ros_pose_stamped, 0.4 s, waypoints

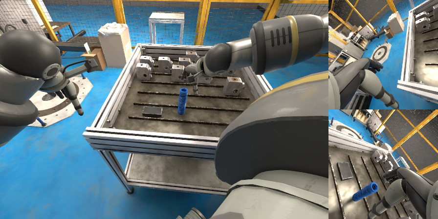R 498 -421 211, 9 -12 -99, 96 -27 12, 81, tips 13 -10 103, 18 89 104, 3 89 105, -11 90 102, -24 88 86. L 596 -39 275, 0 0 -100, -100 0 0, 81, tips 13 10 103, 18 -89 104, 3 -89 105, -11 -90 102, -24 -88 86. Camera 208 -51 552, 53 -44 -73, -64 -77 0
right_pose: {position: {x: 0.4980, y: -0.4210, z: 0.2112}, orientation: {x: 0.796, y: 0.601, z: 0.001, w: 0.074}}
right_gripper: {position: 0.0806}
right_thumb: {thumb_x: 0.0126, thumb_y: -0.0103, thumb_z: 0.1033}
right_index: {index_x: 0.0177, index_y: 0.0890, index_z: 0.1043}
right_middle: {middle_x: 0.0033, middle_y: 0.0895, middle_z: 0.1053}
right_ring: {ring_x: -0.0105, ring_y: 0.0899, ring_z: 0.1022}
right_little: {little_x: -0.0237, little_y: 0.0879, little_z: 0.0858}
left_pose: {position: {x: 0.5956, y: -0.0387, z: 0.2751}, orientation: {x: -0.708, y: 0.707, z: -0.001, w: 0.000}}
left_gripper: {position: 0.0806}
left_thumb: {thumb_x: 0.0126, thumb_y: 0.0103, thumb_z: 0.1033}
left_index: {index_x: 0.0177, index_y: -0.0890, index_z: 0.1043}
left_middle: {middle_x: 0.0034, middle_y: -0.0895, middle_z: 0.1053}
left_ring: {ring_x: -0.0105, ring_y: -0.0901, ring_z: 0.1021}
left_little: {little_x: -0.0236, little_y: -0.0879, little_z: 0.0857}

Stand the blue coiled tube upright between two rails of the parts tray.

right_pose: {position: {x: 0.5399, y: -0.4352, z: 0.2016}, orientation: {x: 0.893, y: 0.448, z: 0.009, w: 0.040}}
left_pose: {position: {x: 0.5965, y: -0.0386, z: 0.2740}, orientation: {x: -0.708, y: 0.707, z: 0.000, w: 0.000}}
